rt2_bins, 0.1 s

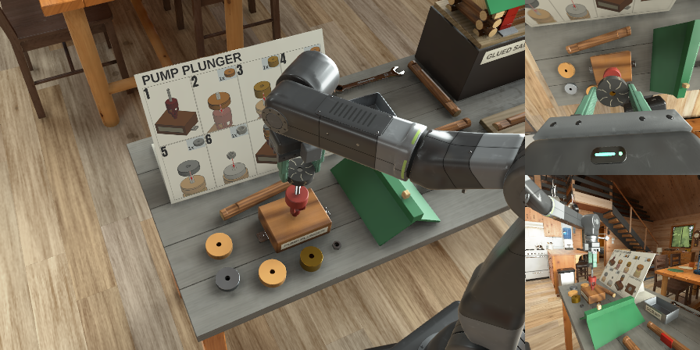R 480 107 201, 0 0 -100, -22 -98 0, 56. Base. Camera 42 487 952, 50 -33 -80, -55 -83 1

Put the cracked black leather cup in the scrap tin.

0 132 119 130 128 128 128 161 128 128 128
